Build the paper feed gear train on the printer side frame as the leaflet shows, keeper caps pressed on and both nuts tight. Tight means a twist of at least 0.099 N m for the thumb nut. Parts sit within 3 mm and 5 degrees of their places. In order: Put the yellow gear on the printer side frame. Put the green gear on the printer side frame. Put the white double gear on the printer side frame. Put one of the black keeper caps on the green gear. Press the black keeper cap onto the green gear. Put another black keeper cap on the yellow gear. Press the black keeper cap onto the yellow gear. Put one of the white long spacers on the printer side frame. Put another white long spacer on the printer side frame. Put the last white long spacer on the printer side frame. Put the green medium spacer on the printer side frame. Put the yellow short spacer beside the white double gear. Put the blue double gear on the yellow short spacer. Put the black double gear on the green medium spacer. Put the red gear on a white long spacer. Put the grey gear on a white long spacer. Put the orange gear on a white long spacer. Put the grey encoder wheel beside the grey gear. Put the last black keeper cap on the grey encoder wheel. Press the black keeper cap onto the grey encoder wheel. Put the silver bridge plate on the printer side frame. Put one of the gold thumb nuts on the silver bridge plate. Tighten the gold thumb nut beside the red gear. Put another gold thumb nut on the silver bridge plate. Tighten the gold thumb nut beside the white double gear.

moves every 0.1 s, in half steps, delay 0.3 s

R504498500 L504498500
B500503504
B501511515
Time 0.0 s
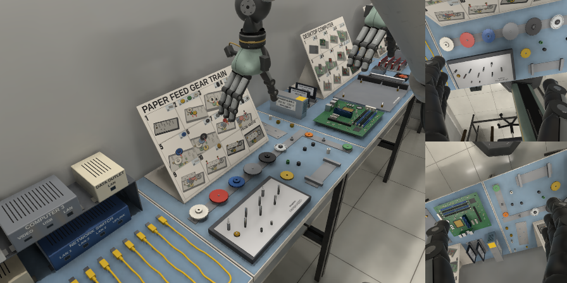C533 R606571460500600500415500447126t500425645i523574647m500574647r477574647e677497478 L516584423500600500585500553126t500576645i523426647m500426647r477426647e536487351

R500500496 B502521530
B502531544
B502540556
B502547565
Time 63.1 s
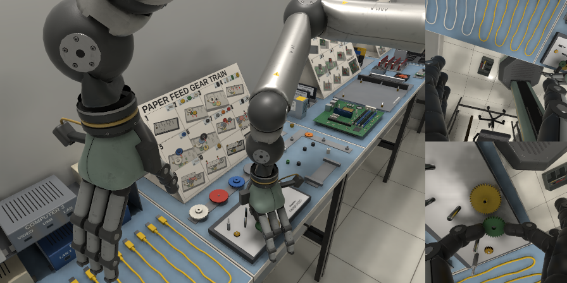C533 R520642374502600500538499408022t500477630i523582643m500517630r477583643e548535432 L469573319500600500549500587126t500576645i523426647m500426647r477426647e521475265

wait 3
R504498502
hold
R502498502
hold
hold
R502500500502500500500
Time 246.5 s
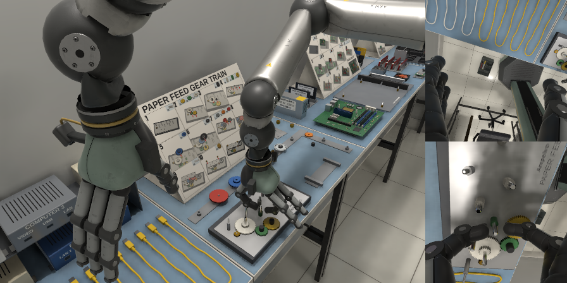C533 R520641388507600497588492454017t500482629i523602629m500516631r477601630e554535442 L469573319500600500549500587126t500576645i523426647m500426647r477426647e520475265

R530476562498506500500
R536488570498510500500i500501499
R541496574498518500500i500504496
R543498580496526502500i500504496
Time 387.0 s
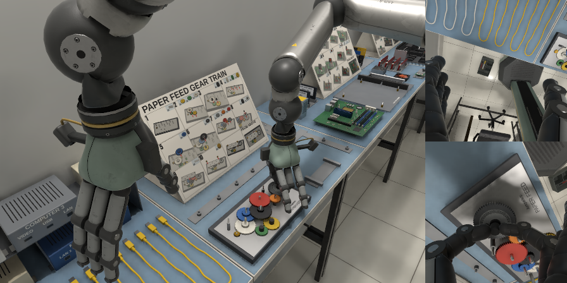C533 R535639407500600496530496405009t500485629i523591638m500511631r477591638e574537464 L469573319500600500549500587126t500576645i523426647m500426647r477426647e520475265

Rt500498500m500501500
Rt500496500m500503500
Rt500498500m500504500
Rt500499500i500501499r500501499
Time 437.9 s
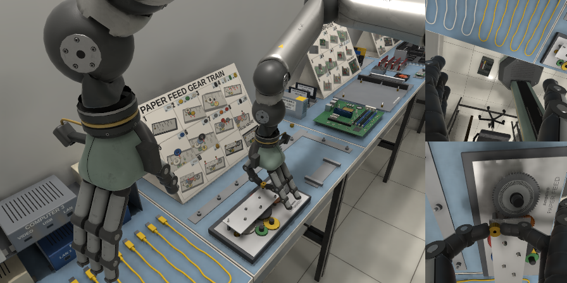C533 R524638405500600500576500435010t500484629i523588641m500512631r477588641e565533456 L469573319500600500549500587126t500576645i523426647m500426647r477426647e520475265

R504498500
hold
hold
hold
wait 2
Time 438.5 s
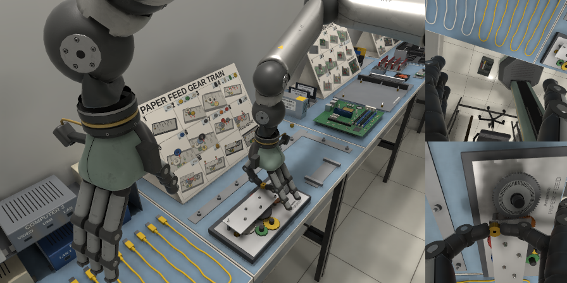C533 R524639405500600500576500435010t500483630i523588641m500512631r477588641e565533456 L469573319500600500549500587126t500576645i523426647m500426647r477426647e520475265

hold
R502498500
hold
R502500502
hold
hold
R502500500
R502502500
hold
R502502502
hold
R502498500
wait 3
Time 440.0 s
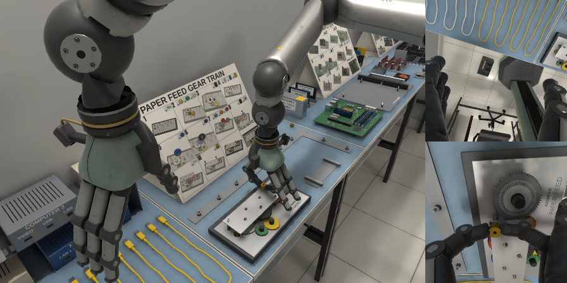C533 R524639405500600500576500435010t500484629i523588641m500512630r477588641e565533456 L469573319500600500549500587126t500576645i523426647m500426647r477426647e520475265

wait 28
R502500502500504500500
R502500502500516500500
R502500500500528500500
R502500500500532500500
R504500502500530500500
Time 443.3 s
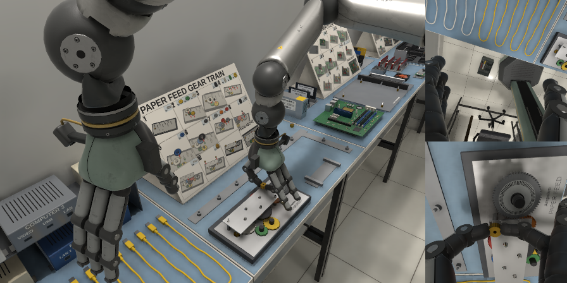C533 R524639405500600500574500433010t500484629i523588641m500512631r477588641e565534456 L469573319500600500549500587126t500576645i523426647m500426647r477426647e520475265

R504500502500530500500
R502500500500532500500
R502500502500530500500
R502500502500530500500
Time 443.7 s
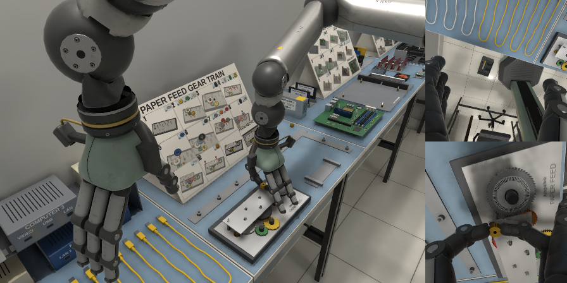C533 R524639405500600500559500419010t500484629i523588641m500512631r477588641e566535457 L469573319500600500549500587126t500576645i523426647m500426647r477426647e520475265

R502500502500532500500
R502500502500532502500
R502498500500530502500
R502498500500530500500
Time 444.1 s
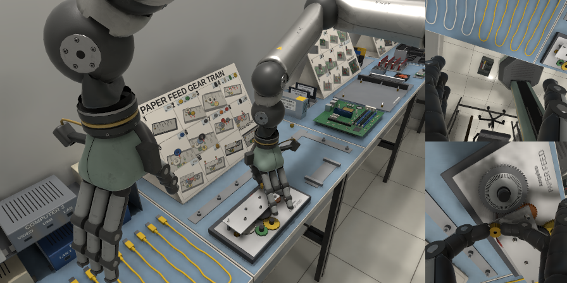C533 R524639405500600500539500408010t500484629i523588641m500512631r477588641e566537457 L469573319500600500549500587126t500576645i523426647m500426647r477426647e520475265

R502500500500530500500
R504500500500530500500
R502498500500498500500
hold
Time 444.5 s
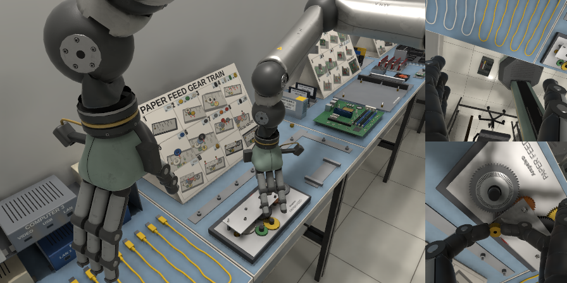C533 R524639405500600500516500401010t500484629i523588641m500512631r477588641e566538458 L469573319500600500549500587126t500576645i523426647m500426647r477426647e520475265

hold
hold
hold
Rt500503498i500504497r500498502
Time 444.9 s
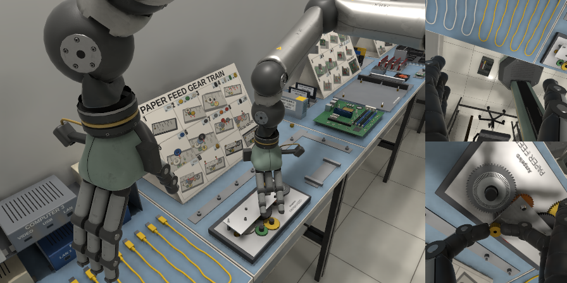C533 R524639405500600500512500401011t500484629i523588641m500512631r477589640e566539458 L469573319500600500549500587126t500576645i523426647m500426647r477426647e520475265

Rt500501499i500501499m500498499r500502499
Rt500499500i500501500m500500501r500501500
Rm500501500
Rt500499500i500502499m500501500
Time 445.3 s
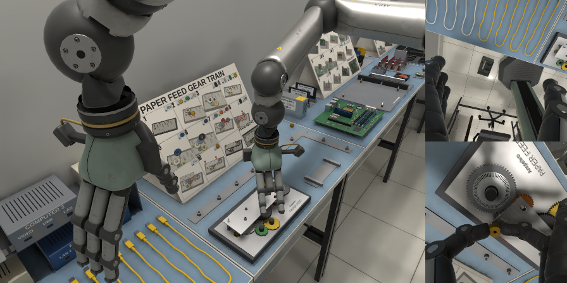C533 R524639405500600500512500401011t500484629i523588641m500512631r477589640e566539458 L469573319500600500549500587126t500576645i523426647m500426647r477426647e520475265

Rt500499500
Rt500498500i500499500m500502500
Rt500497500i500499500m500503500
Rm500502500
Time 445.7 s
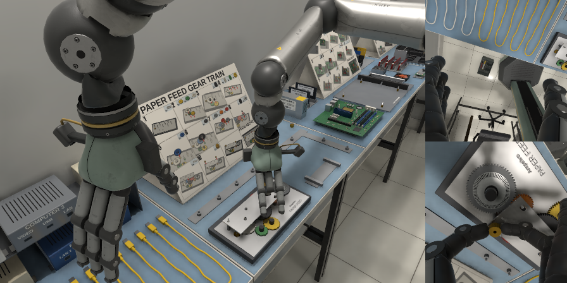C533 R524639405500600500512500401013t500482630i523588641m500513631r477590639e566539458 L469573319500600500549500587126t500576645i523426647m500426647r477426647e520475265

Rt500499500i500502499
Rt500501500
hold
hold
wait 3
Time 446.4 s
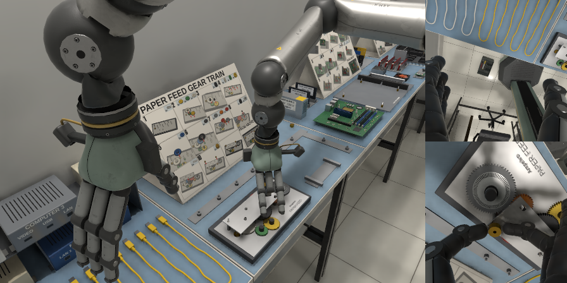C533 R524639405500600500512500401017t500481629i523588640m500516631r477590640e566539458 L469573319500600500549500587126t500576645i523426647m500426647r477426647e520475265

hold
R502498502500492500500
R502498502500470500500
R502498502500448500500
R502498500500438500500i500507495m500501500r500507495
R502498500500438500500i500510493r500509493
R502500500500438500500m500501499r500507495
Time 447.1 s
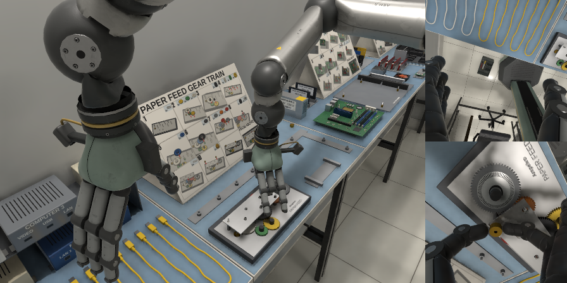C533 R524639405500600500533500405017t500481629i523588640m500516631r477589640e566538458 L469573319500600500549500587126t500576645i523426647m500426647r477426647e520475265

R502500500500440500500i500507494r500504497
R502498502500440500500r500504497
R502498502500438500500r500504496
R502498502500446500500i500503498r500504496
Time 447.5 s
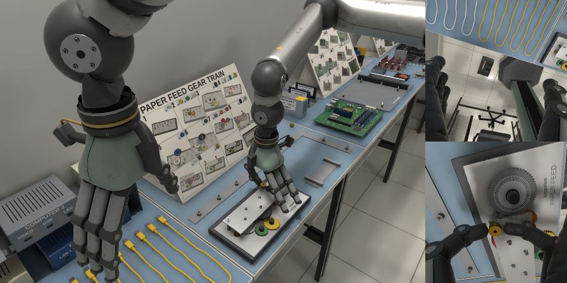C533 R524639405500600500571500430018t500481629i523597634m500516631r477595636e565536457 L469573319500600500549500587126t500576645i523426647m500426647r477426647e520475265

R502498500500468500500r500504497
Ri500504497r500508493
Ri500504496
Rr500504496
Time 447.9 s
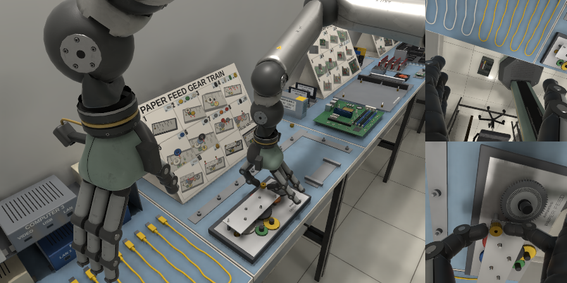C533 R524639406500600500591500460018t500481629i523598634m500517630r477596635e565534456 L469573319500600500549500587126t500576645i523426647m500426647r477426647e520475265

Ri500503497r500501499
hold
Rr500503497
Rr500503497
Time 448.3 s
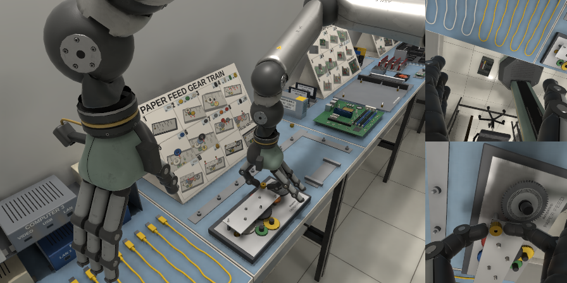C533 R524639405500600500592500461018t500481629i523599632m500517630r477602630e565534456 L469573319500600500549500587126t500576645i523426647m500426647r477426647e520475265

hold
Ri500504496
Rt500503499i500503498m500498500r500502498
Rt500506499m500495500
hold
Rt500499500m500495500
Rt500500499m500498499r500502498
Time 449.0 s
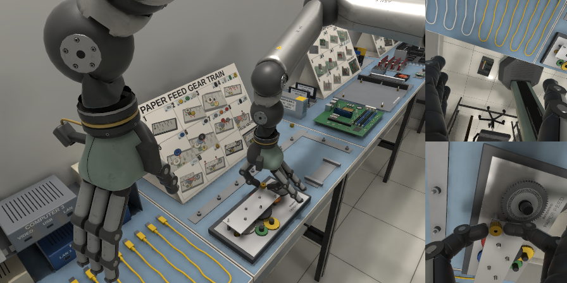C533 R524639405501600500592500461016t500482629i523601631m500516630r477600631e565534456 L469573319500600500549500587126t500576645i523426647m500426647r477426647e520475265

Rt500502498i500495504m500495497r500499500
R504500502i500494505r500496503
Rt500504498i500494505m500495497r500495504
Ri500494505r500497502
R502498500i500494505r500499501
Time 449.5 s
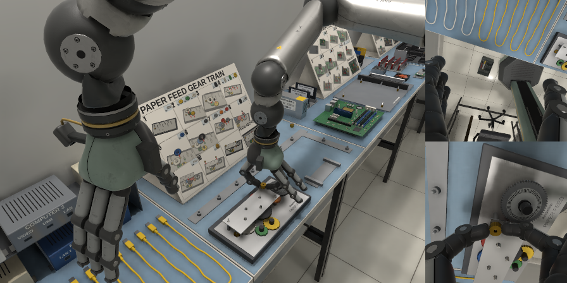C533 R524639405500600500592500461012t500483629i523600631m500513630r477598634e565534456 L469573319500600500549500587126t500576645i523426647m500426647r477426647e520475265

Ri500493505
Ri500494504r500501499
hold
Ri500496502
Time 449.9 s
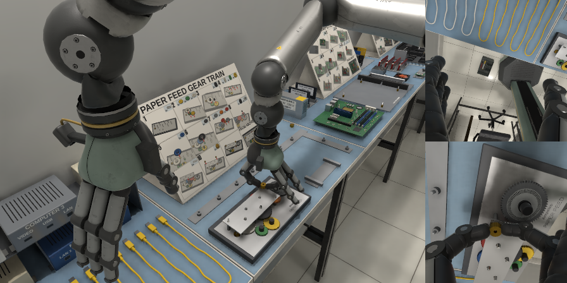C533 R524639405501600500592500461012t500484629i523594637m500513630r477590639e565534456 L469573319500600500549500587126t500576645i523426647m500426647r477426647e520475265

Ri500496502r500498501
Rr500496502
Ri500496502r500496503
Rr500495503
hold
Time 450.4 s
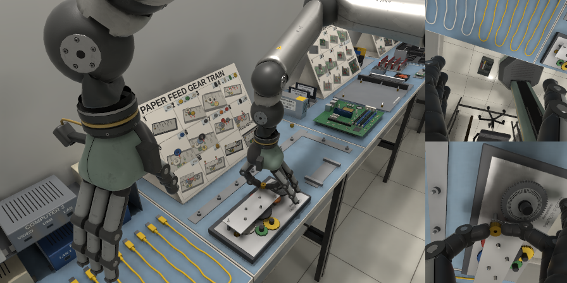C533 R524639405501600500592500461012t500484629i523586641m500513630r477590639e565534456 L469573319500600500549500587126t500576645i523426647m500426647r477426647e520475265

Rr500500499
Rr500500499
Rr500499501
Rr500497502
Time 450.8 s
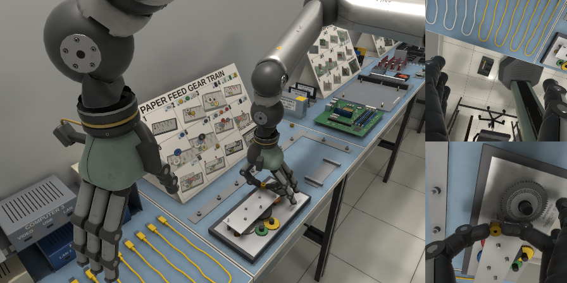C533 R524639405501600500592500461012t500484629i523583643m500513630r477585642e565534456 L469573319500600500549500587126t500576645i523426647m500426647r477426647e520475265

hold
Rr500499500
hold
R502498502500502502500r500499500
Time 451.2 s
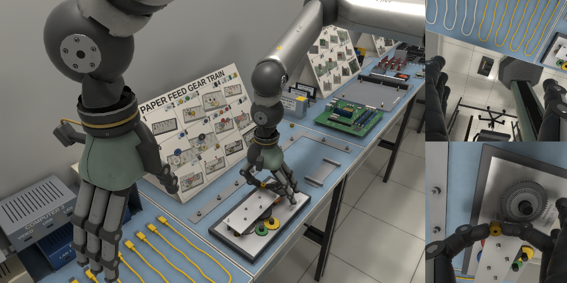C533 R524639405501600500592500461012t500484629i523583643m500513630r477584643e565534456 L469573319500600500549500587126t500576645i523426647m500426647r477426647e520475265

R502498500500510502500
R504498500500518500500
R504498500500522500500
R502498500500522500500
R502498502500520500500
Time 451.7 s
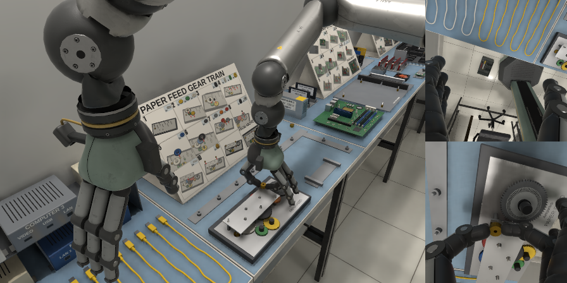C533 R524639405500600500589500454011t500484629i523583643m500513630r477582643e565535457 L469573319500600500549500587126t500576645i523426647m500426647r477426647e520475265

R502498502500522500500
R504498502500522500500
R502498500500522502500
R502498500500522502500
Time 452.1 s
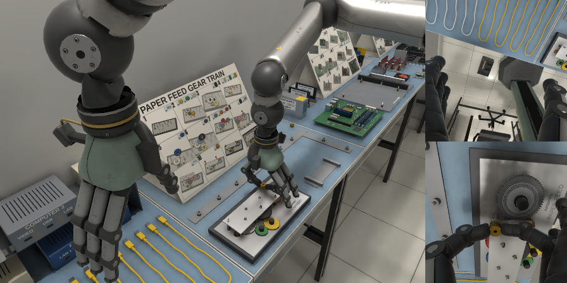C533 R524639405500600500580500440011t500484629i523583643m500513630r477582643e565536457 L469573319500600500549500587126t500576645i523426647m500426647r477426647e520475265

R502498500500522500500
R502498500498522500500
R502498500500520500500
R504498502500520500500
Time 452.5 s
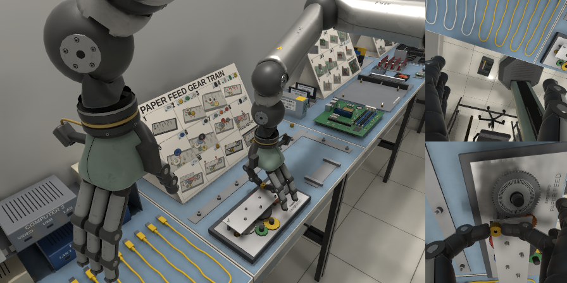C533 R524639406500600500569500428011t500484629i523583643m500513630r477582643e566537457 L469573319500600500549500587126t500576645i523426647m500426647r477426647e520475265

R502498500500522500500
R502498500500522500500
R502498500500522500500
R502498500500522502500
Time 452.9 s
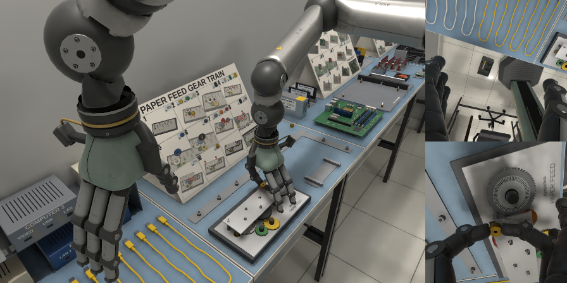C533 R524639406500600500559500419011t500484628i523583643m500513630r477582643e566538458 L469573319500600500549500587126t500576645i523426647m500426647r477426647e520475265

R502500500500522502500
R504500502500520500500
R502498502500522500500
R502498500500522500500
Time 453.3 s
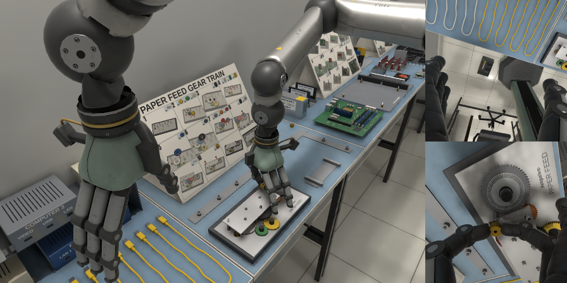C533 R524639405500600500544500410011t500484628i523583643m500513630r477582643e566539458 L469573319500600500549500587126t500576645i523426647m500426647r477426647e520475265

R502498500500522500500
R502498500500520500500
R502498502500518500500
hold
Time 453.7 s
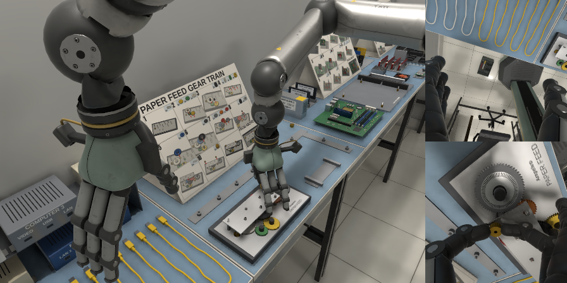C533 R524639405500600500529500404011t500484628i523583643m500513630r477582643e567540458 L469573319500600500549500587126t500576645i523426647m500426647r477426647e520475265

R502498500500500500500
hold
hold
hold
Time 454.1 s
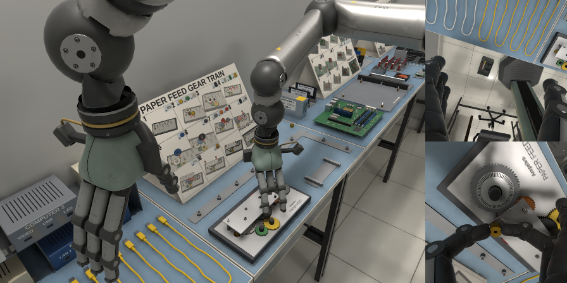C533 R524639405500600500521500402011t500484628i523583643m500513630r477584642e567541458 L469573319500600500549500587126t500576645i523426647m500426647r477426647e520475265

hold
Rm500496498
Rt500501499m500498499r500499500
Rt500499500m500501500r500501500
Rr500501500
Rt500499500m500501500r500500501
Rt500499500m500501500r500499500
Rt500499500
Rt500499500r500501499
Rr500499500
hold
Ri500505497m500501500r500503498
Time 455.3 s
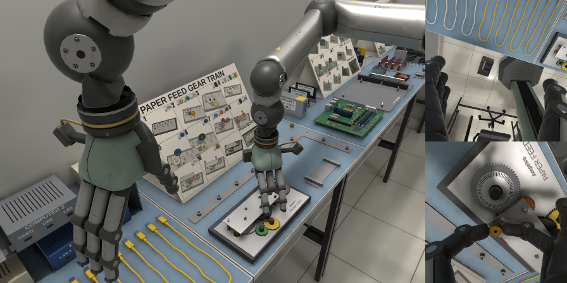C533 R524639405500600500521500402015t500482629i523583643m500515630r477584642e566541458 L469573319500600500549500587126t500576645i523426647m500426647r477426647e520475265

Rr500503499
Ri500504498r500504498
Ri500509494r500508495
Ri500511493m500501500r500511493
Ri500511492r500511492
Ri500509493r500508493
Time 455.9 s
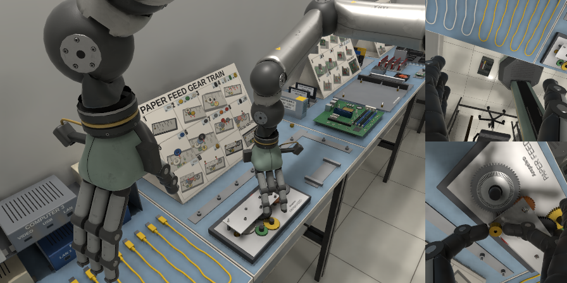C533 R524639405500600500521500402016t500482629i523587640m500516630r477588640e566541458 L469573319500600500549500587126t500576645i523426647m500426647r477426647e520475265

Rm500501500r500504496
R502496500t500498500i500504497m500502500
R502492502r500504497e498484498
R502486502i500501499 Le496500504
